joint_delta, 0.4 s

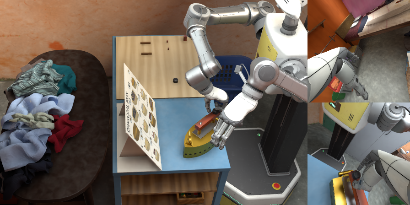R joints 106 6 -76 82 139 -80 -85, 386 228 175, 0 0 -100, -100 6 0, 23, tips 14 23 134, 17 78 135, 7 47 80, -11 43 71. L joints 54 117 -25 109 91 -91 57, 461 603 466, 0 0 -100, -77 -64 0, 104, tips 9 10 133, 25 -112 135, 7 -113 135, -11 -113 131. Torso joints 631. Base. Camera 797 1433 1446, -8 -70 -71, -100 8 3

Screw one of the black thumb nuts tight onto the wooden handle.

R531409508400477297232501t500500500i500500500m500499500r500501499 L500497503500499497502500 B500500500
